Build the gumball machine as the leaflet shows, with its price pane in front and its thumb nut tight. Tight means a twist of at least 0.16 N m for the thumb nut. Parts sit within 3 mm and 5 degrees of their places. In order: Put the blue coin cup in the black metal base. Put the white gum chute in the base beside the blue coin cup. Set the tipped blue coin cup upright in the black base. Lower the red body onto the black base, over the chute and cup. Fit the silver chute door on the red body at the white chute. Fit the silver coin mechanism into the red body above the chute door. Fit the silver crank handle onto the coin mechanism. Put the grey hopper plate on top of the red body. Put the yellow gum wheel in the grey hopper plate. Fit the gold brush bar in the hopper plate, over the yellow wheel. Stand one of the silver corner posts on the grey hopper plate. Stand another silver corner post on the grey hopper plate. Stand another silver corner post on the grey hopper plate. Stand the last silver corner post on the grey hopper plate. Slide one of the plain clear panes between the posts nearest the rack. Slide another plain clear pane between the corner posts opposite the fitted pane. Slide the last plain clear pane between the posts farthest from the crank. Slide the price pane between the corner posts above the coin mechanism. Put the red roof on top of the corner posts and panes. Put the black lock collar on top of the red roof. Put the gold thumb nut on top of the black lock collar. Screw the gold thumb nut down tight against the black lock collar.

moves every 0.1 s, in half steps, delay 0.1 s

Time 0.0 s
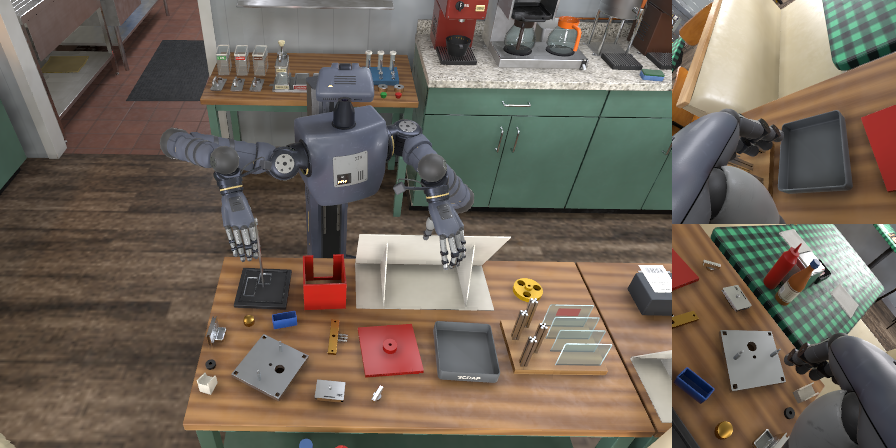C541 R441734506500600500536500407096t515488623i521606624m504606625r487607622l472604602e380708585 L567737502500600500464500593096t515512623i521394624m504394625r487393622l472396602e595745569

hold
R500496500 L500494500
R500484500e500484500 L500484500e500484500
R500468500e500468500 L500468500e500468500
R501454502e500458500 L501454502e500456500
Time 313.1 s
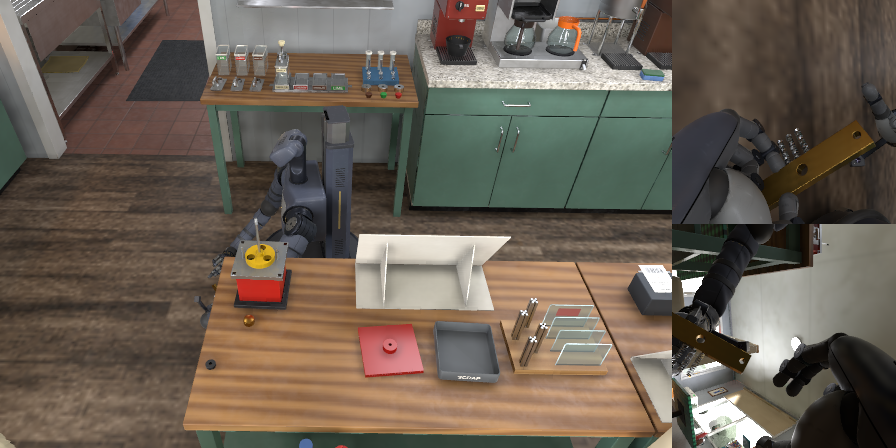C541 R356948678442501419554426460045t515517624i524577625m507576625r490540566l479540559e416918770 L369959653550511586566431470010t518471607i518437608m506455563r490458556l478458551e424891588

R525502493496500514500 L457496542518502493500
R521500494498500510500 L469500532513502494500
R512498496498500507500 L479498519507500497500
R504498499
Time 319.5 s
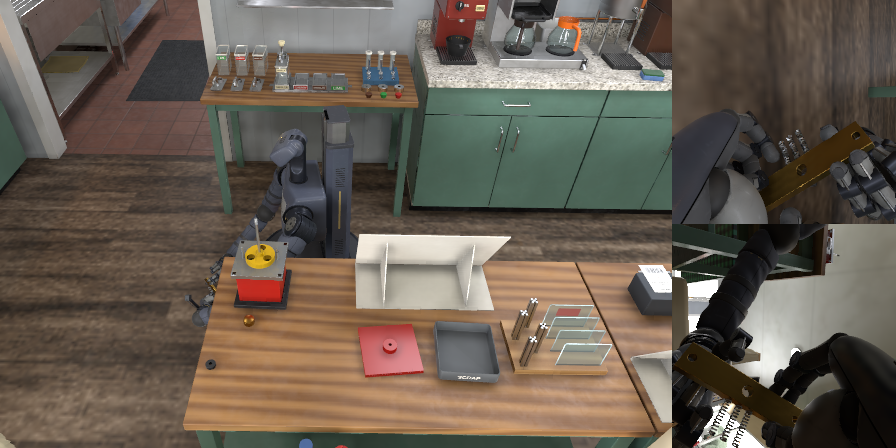C541 R353947666442500419557429459018t516530624i524563625m507563625r490543556l478542551e412918759 L362958661551500586563432462027t516482606i516424607m506456574r490460564l479460558e417896600

L497500497r500500502
L490502488
L482500474l501501501
L481498457497502505500
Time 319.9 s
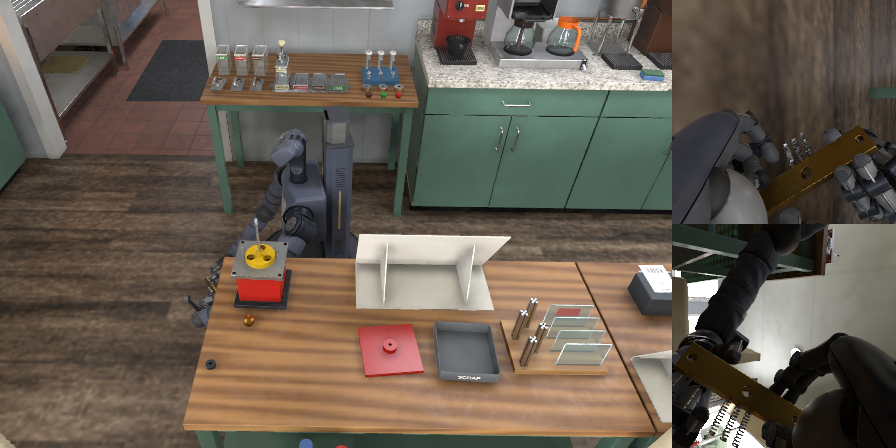C541 R353947666442500419557429459018t516530624i524563625m507563625r490543556l478542551e412918759 L360958658551500586563432462027t516482606i516424607m506456574r490460566l479460559e415896602

R500498503 L483494444492502512500
R500494510503502495500 L490484436484502518500
R501488520506506488500 L496476437479504522500
R501478530509510482500 L499472444478504523500
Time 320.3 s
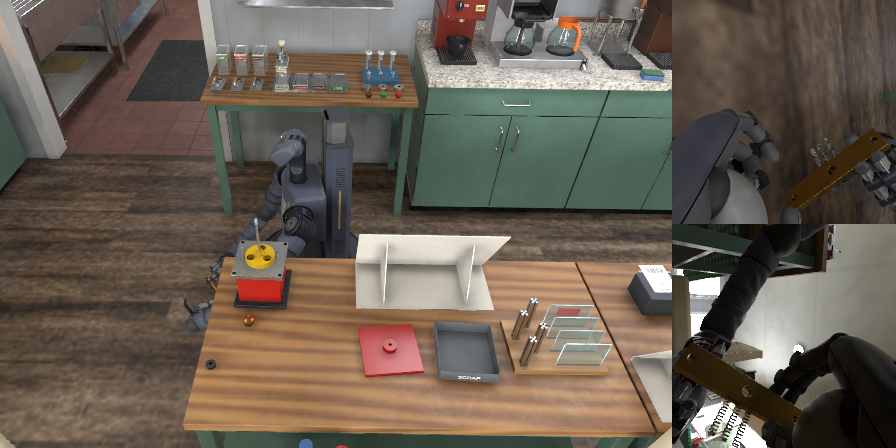C541 R353946668440504420553427457018t516530624i524563625m507563625r490543556l478542551e414918764 L357955644552516584570437468027t516482606i516424607m506456574r490460566l479461560e416891595

R503472536512512477500 L500468449477504526500
R503470533513512474500 L502466458477504526500
R500472528512512473500 L501466469478502523500
R496472524513512474500t505530488m498484493 L500466484478502523500
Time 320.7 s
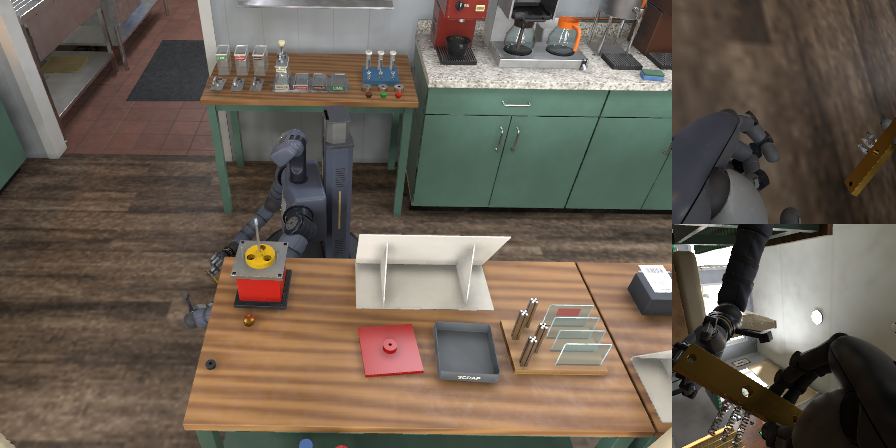C541 R353941676436524427534424445018t516530624i524563625m507563625r490543556l478542551e421917780 L357949635549540578581446476027t516482606i516424607m506456574r490460566l479461560e424882582

R493472521513514474500 L502468496477504526500
R492472519513514474500 L500470500477504526500
R492472519513514474500 L497472500479502525500e517462471
R489476519513512474500 L496472501479504525500
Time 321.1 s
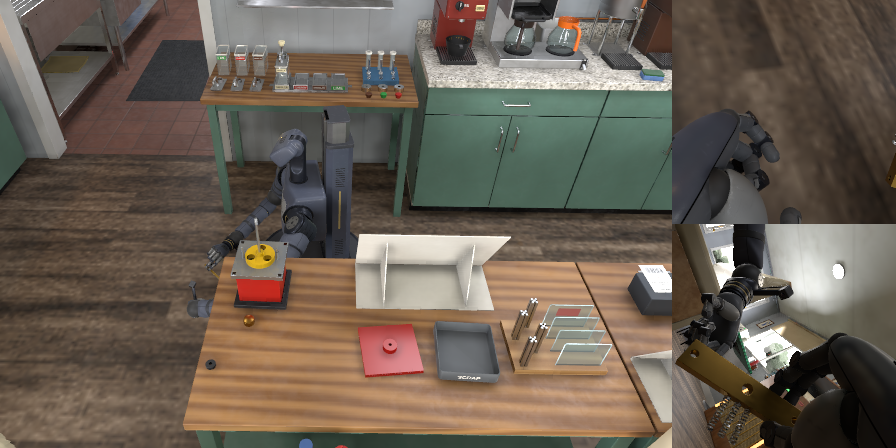C541 R351936680435544437513425435018t517530624i524563625m506562625r490543556l478542551e423913789 L356943634541561568590460483027t516482606i516424607m506456574r490460566l479461560e429874574

R488478517513512474500 L493472503478504523500
R485476517513514474500 L490474503478502523500
R484476515513514474500 L490476503477504526500
R480478513513512474500t502530488i497484494m499486494 L488474504477504526500
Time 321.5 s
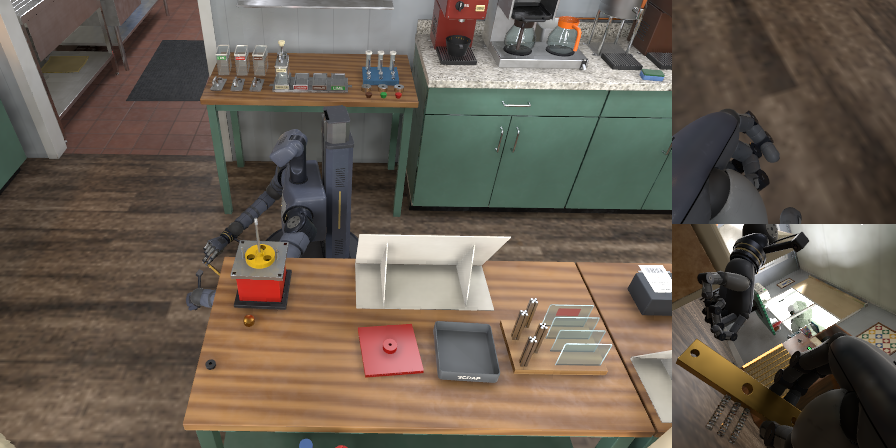C541 R348931685440562449491432427018t517530624i524563625m506562625r490543556l478542551e419909795 L354938634529579554596475486027t516482606i516424607m506456574r490460566l479461560e431868570

R480480513513512474500 L487474506479504525500
R476478514513514474500 L484474505479502525500
R473476514514514473500 L481476505478502523500
R473476511514512473500 L478476508476504524500
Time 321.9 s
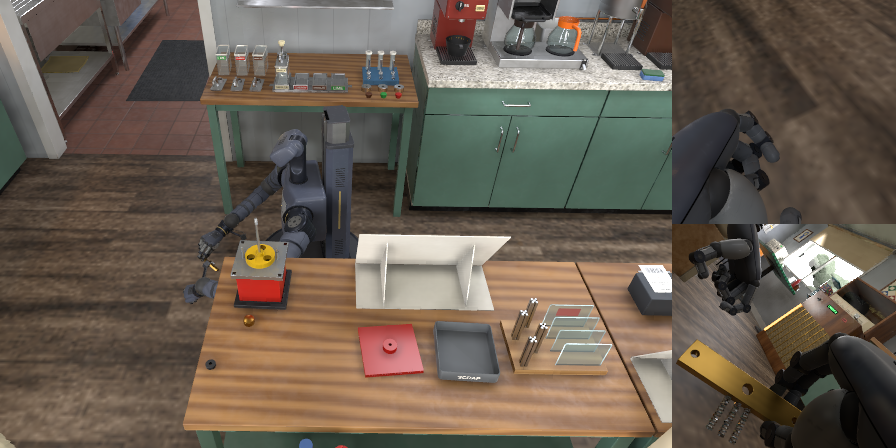C541 R343927688450578462471443423018t517530624i524563625m506562625r490543556l478542551e410903797 L350933635514591540599491487027t516482606i516424607m506456574r490460566l479461560e431863569

R475478510513512474500 L478476510477504526500
R469480509513514474500 L476476512479504525500e488496504
R464482506513514474500 L474480513478504523500
R464484503514512473500 L472478513476504524500
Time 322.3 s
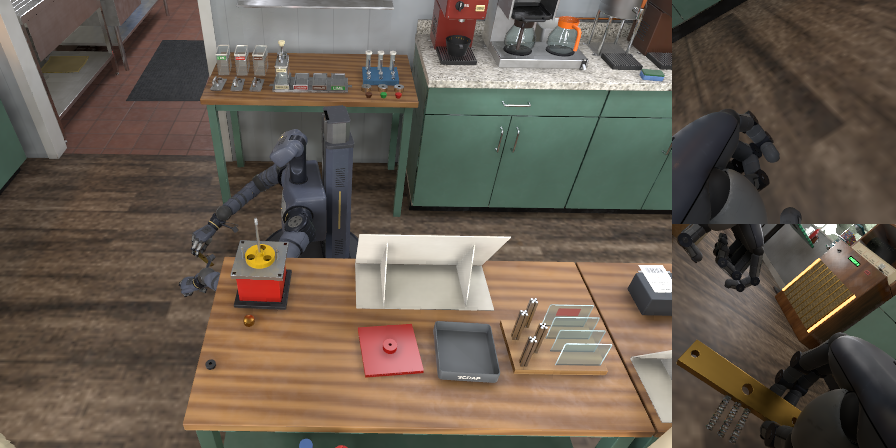C541 R337924691464590474453458422018t517530624i524563625m506562625r490543556l478542551e399897795 L344928636497597523598507484027t516482606i516424607m506456574r490460566l479461560e428863570

R464482503514512473500 L472476513477502526500
R461482503513512474500 L470478514477502526500
R460486501513514474500t501530488 L468478515477504526500
R459488500514514476500 L467476516477504526500
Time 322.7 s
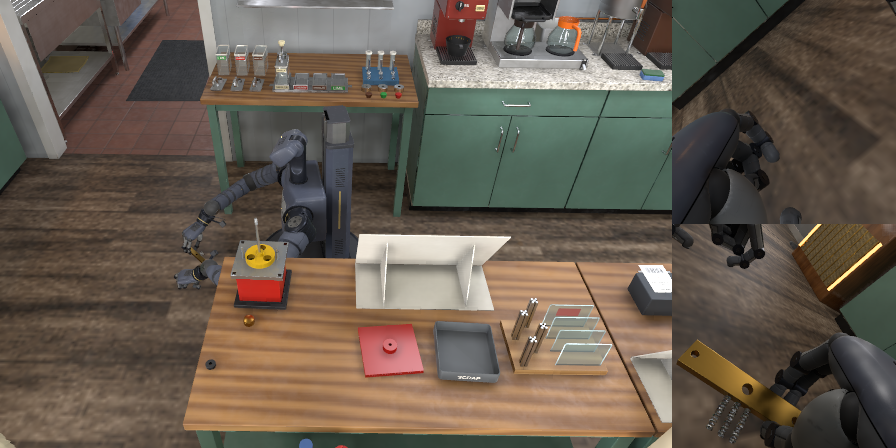C541 R329921692481597487439478424018t517530624i524563625m506562625r490543556l478542551e388891788 L336923639478597507595523478027t516482606i516424607m506456574r490460566l479461560e425866573

R460488498514512476500 L467476513479502525500
R467490501511510478500 L473482511482502519500
R473494501507508487500 L479488509487502513500
R486496501503504495500 L488494504493502508500
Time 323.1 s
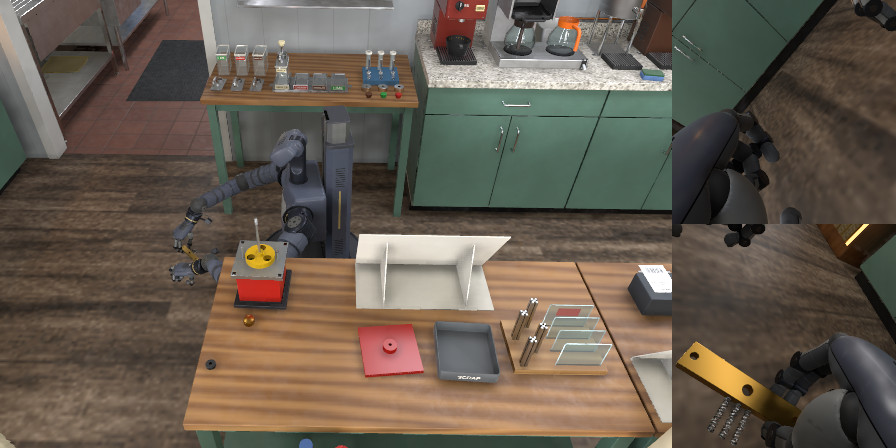C541 R322919692496600496431494428018t516530624i524563625m506563625r490543556l478542551e381887780 L330919641464593494590533473027t516482606i516424607m506456574r490460566l479461560e421869576

hold
R500500500500500500500
hold
R500500500
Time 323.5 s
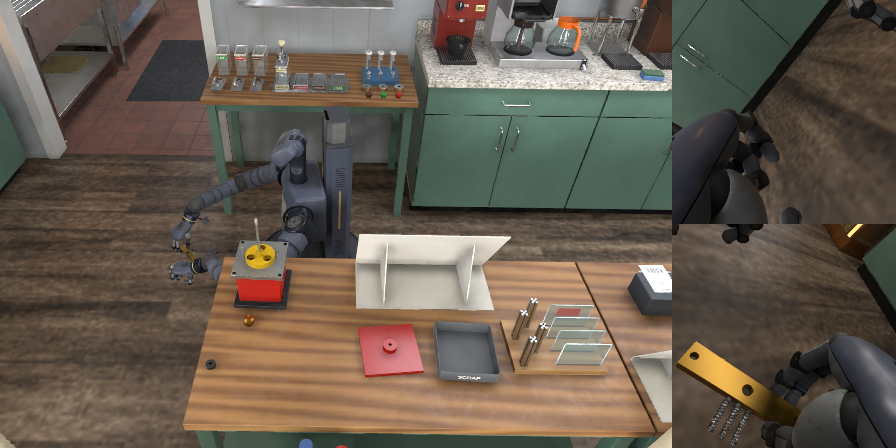C541 R322919692496600496431495428018t516530624i524563625m506563625r490543556l478542551e381886780 L329919641463593494590534472027t516482606i516424607m506456574r490460566l479461560e421869576

B500500493
B500500481
R500498503 B500500467
L500498503 B500500455
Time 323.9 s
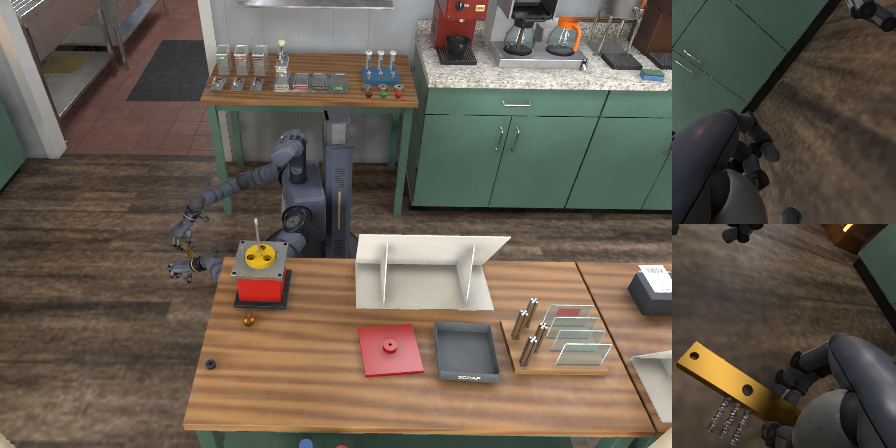C541 R322919700496600496427495432018t516530624i524563625m506563625r490543556l478542551e385886784 L326919649463593496588534468027t516482606i516424607m506456574r490460566l479461560e414869579

B500500445
L500500503 B500500437
R500500503 B500500431
L498500501 B500500427
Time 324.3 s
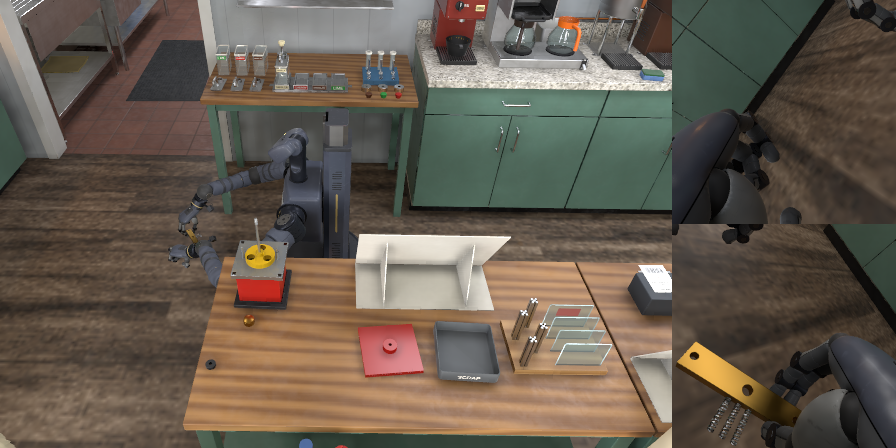C541 R325919729496600497415495447018t516530624i524563625m506563625r490543556l478542551e403886800 L319919678463593503581534452027t516482606i516424607m506456574r490460566l479461560e392869593

Rt501529488 B500500426
B500500427
B500500431
B500500438
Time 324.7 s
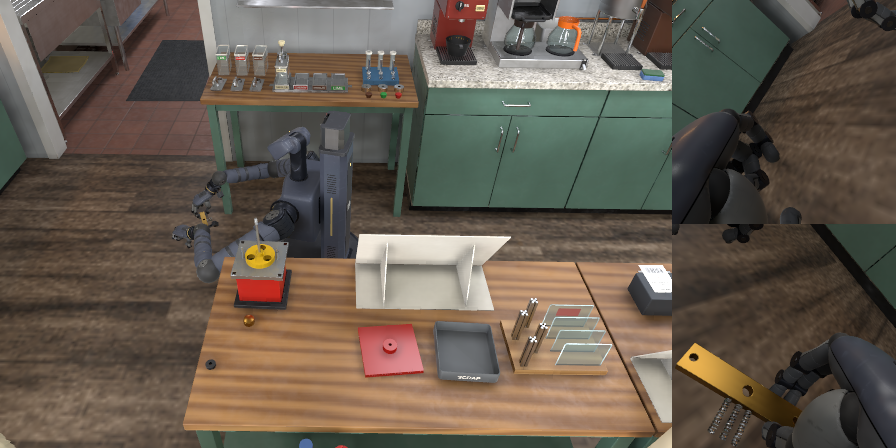C541 R335919761495600498406495467018t515530624i523563625m506563625r490543556l478542551e427886813 L318919712464593511568534435027t516482606i516424607m506456574r490460566l479461560e370869613

B500500447
R500498497 B500500457
L500500497 B500500469
B500500483
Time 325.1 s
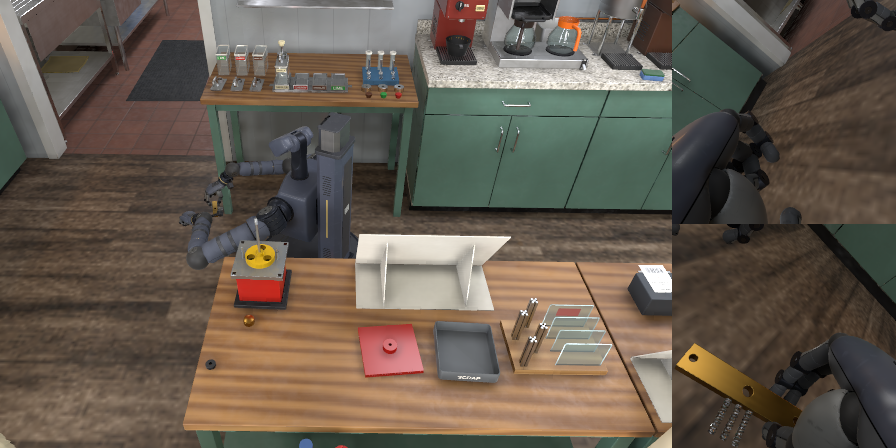C541 R345919779495600499402495480018t515530624i523563625m506563625r490543556l478542551e442886818 L321919733466593516558534426027t516482606i516424607m506456574r490460566l479461560e360869628

R497500497 L499500496
hold
hold
hold
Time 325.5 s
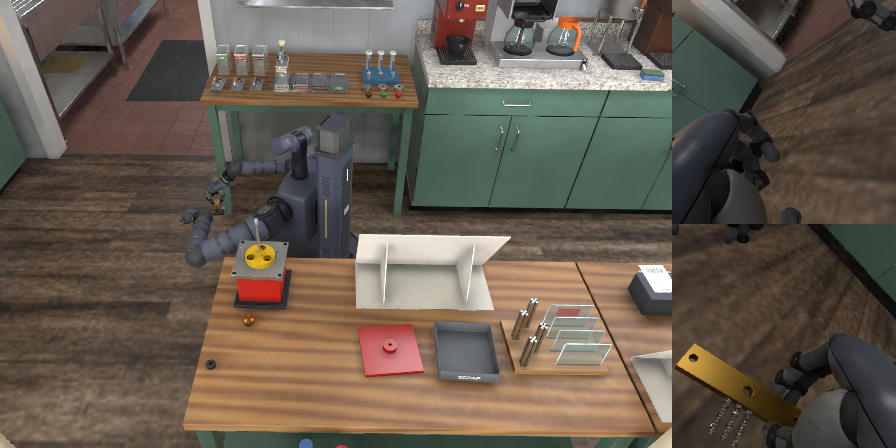C541 R345919780495600499402495481018t515530624i523563625m506563625r490543556l478542551e443886818 L322919734466593516558534426027t516482606i516424607m506456574r490460566l479461560e359869629

R500498500
R500494500 L500494500
R500488500e500488500 L500488500e500488500
R500480500e500480500 L500482500e500480500
R500476500e502474499 L500476500e500474500
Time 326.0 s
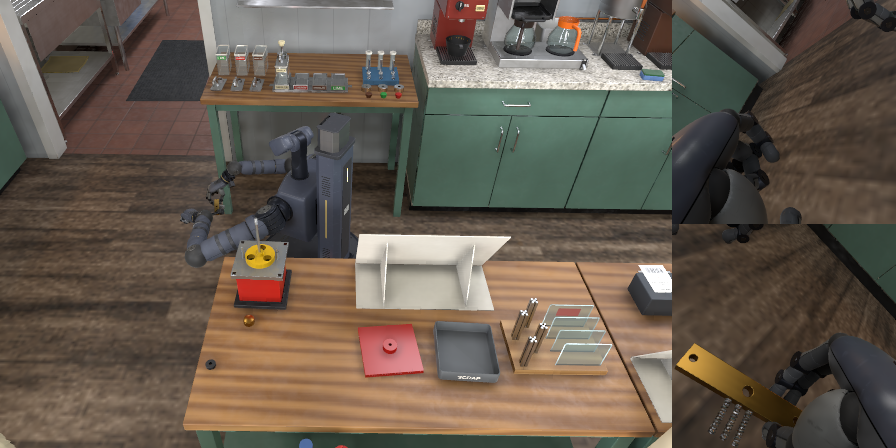C541 R345917780495600499402495481018t515530624i523563625m506563625r490543556l478542551e443884818 L321917734466593516558534426027t516482606i516424607m506456574r490460566l479461560e359867628

R500472500e502470499 L500470500e500470500
R501464502e501464502 L501462502e500464500
R501458502e501460502 L501458502e498462501
R500452500e498458501 L500454500e500458500
